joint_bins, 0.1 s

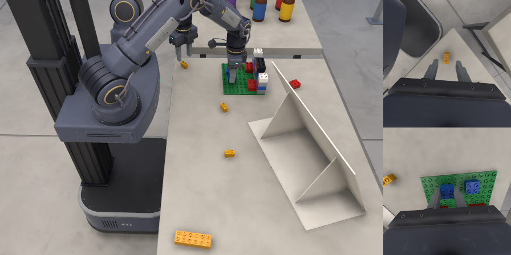R joints -39 65 -6 79 -14 49 47, 458 106 38, -1 0 -100, -1 100 0, 30. L joints 2 20 1 144 -55 25 2, 265 213 57, 1 -1 -100, 74 67 0, 42. Torso joints 455. Base. Camera 328 -894 851, -2 67 -75, 100 3 0

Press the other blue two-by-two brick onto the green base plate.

128 128 128 128 128 128 128 0 128 128 128 128 128 128 128 98 128 128 128 128
